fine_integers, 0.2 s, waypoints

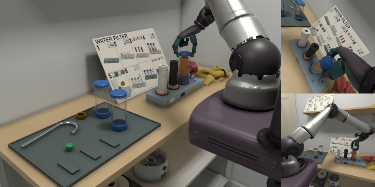R 484 -383 183, -1 0 -100, 85 52 0, 49, tips 15 14 125, 24 79 125, 6 78 125, -10 40 61, -21 40 56. Base. Camera -124 648 484, 60 -70 -39, -76 -65 0
48408,-38349,18273,-15294,-27386,35,4872,1525,1438,12453,2387,7859,12519,568,7760,12515,-1013,4047,6120,-2094,3992,5579,0,0,0

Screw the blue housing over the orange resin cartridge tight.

48398,-38290,18376,-23054,-21362,60,3372,1825,5138,11453,2188,6003,12154,538,5928,11952,-1013,4147,5820,-2099,3964,5444,5,-3,2
